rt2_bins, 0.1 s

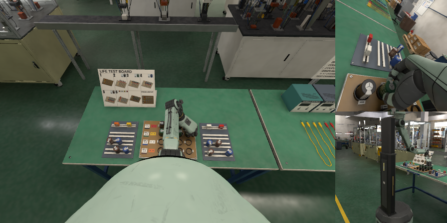R 569 -143 72, 1 0 -100, -51 -86 -1, 26, tips 20 34 149, 30 80 150, 8 78 149, -14 52 67. Base. Head 0 55. Camera 101 0 979, 57 0 -82, 0 -100 0

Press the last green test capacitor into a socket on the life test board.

0 128 128 126 128 128 128 232 129 130 127 128 127 128 128 127 128 128 128 128 128 128 128 128 128
